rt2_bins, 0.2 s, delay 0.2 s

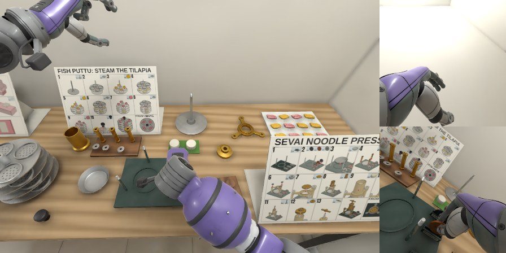R 377 48 86, 5 0 -100, 100 2 5, 0, tips 15 39 124, 23 52 126, 6 53 125, -10 43 56. L 548 197 483, 71 -41 -58, -49 30 -82, 61, tips 15 -9 124, 23 -85 125, 6 -85 125, -10 -40 66. Base. Head 0 48. Camera 99 0 620, 67 0 -74, 0 -100 0

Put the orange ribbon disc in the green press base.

0 128 128 124 128 128 128 255 128 128 128 128 128 128 128 128 128 128 128 128 128 128 128 128 128 128 95 128 128 128 128 128 128 128 128 128 128 128 128 128 128 128 128 128
